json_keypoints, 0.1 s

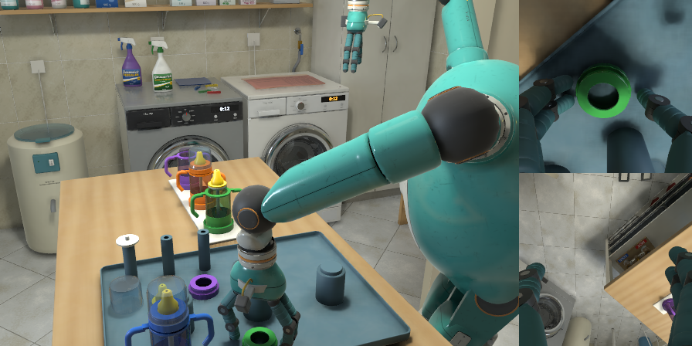R 336 -284 338, 0 0 -100, 0 100 0, 126, tips 0 -75 146, 12 74 147, -12 74 147. L 318 575 24, -1 0 -100, 100 0 -1, 67, tips 0 43 146, 12 -42 147, -12 -42 147. Base. Camera 87 1192 580, 32 -87 -37, -94 -35 0
{"right": {"points": [335.5, -283.7, 457.8, 335.9, -356.7, 337.8, 335.9, -210.6, 337.9], "thumb": [0.0, -74.9, 145.6], "index": [11.5, 73.6, 146.7], "middle": [-11.5, 73.6, 146.7]}, "left": {"points": [318.9, 574.4, 143.8, 361.3, 574.6, 23.3, 273.8, 574.7, 24.4], "thumb": [0.0, 42.9, 145.8], "index": [11.5, -41.7, 146.8], "middle": [-11.5, -41.7, 146.8]}, "base": [0.0, 0.0, 0.000]}

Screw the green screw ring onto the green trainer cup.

{"right": {"points": [335.5, -283.8, 457.8, 335.9, -356.8, 337.7, 336.0, -210.7, 337.9]}, "left": {"points": [318.7, 574.3, 140.0, 361.3, 574.7, 19.5, 273.4, 574.8, 20.5], "thumb": [0.0, 43.2, 145.8], "index": [11.5, -42.1, 146.8], "middle": [-11.5, -42.4, 146.7]}, "base": [0.1, -0.2, 0.000]}
